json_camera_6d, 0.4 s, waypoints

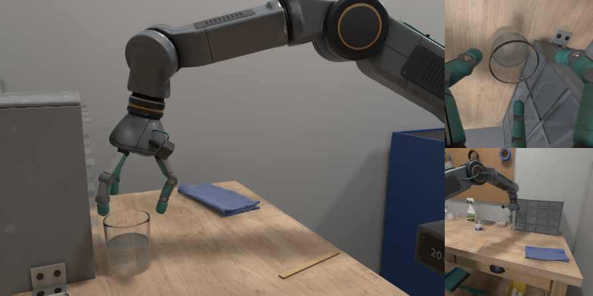R -164 89 644, -23 96 16, -96 -21 -17, 101, tips 0 -59 147, 51 29 147, -50 29 147. Camera 339, -1 -98 -20
{"arm": {"position": [-0.164, 0.089, 0.644], "rotation": [0.129, 0.190, -0.973, -0.964, -0.206, -0.168], "gripper": 0.101, "thumb": [0.000, -0.059, 0.147], "index": [0.051, 0.029, 0.147], "middle": [-0.050, 0.029, 0.147]}}

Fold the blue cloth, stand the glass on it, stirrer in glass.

{"arm": {"position": [-0.164, 0.106, 0.648], "rotation": [0.130, 0.195, -0.972, -0.965, -0.200, -0.169], "gripper": 0.101, "thumb": [0.000, -0.059, 0.147], "index": [0.051, 0.030, 0.147], "middle": [-0.051, 0.029, 0.147]}}
